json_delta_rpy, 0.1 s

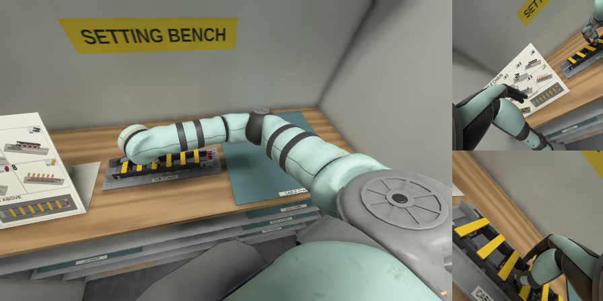R 506 -17 68, 0 0 -100, 95 -30 0, 11, tips 13 23 104, 13 56 105, 5 37 62. L 325 342 263, -1 0 -100, -100 -1 1, 81, tips 13 10 103, 18 -89 104, 3 -90 105. Base. Head -29 47. Camera 109 -35 542, 53 -33 -78, -48 -87 5

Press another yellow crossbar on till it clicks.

{"right": {"position": {"x": -2.2, "y": -5.3, "z": -2.6}, "thumb": {"thumb_x": -1.2, "thumb_y": -0.2, "thumb_z": 0.0}}, "left": {"position": {"x": -0.9, "y": -0.9, "z": 0.5}}}
